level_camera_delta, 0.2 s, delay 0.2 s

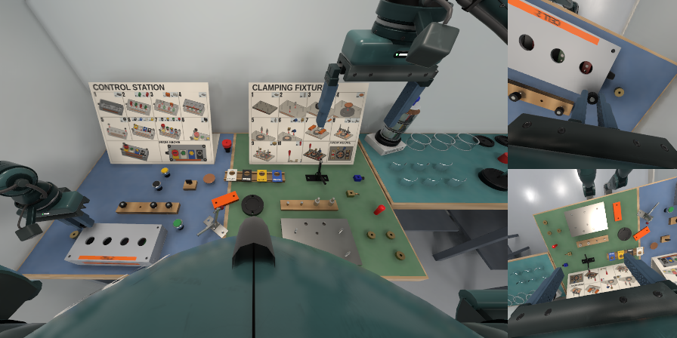R 176 189 271, 0 100 0, -100 0 0, 110. L -478 498 219, 1 100 0, -99 1 -15, 18. Base. Head 0 50. Camera 1430, 0 77 64, 100 0 0

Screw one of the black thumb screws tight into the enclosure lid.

R500500500 L500500500500474500515 E499500
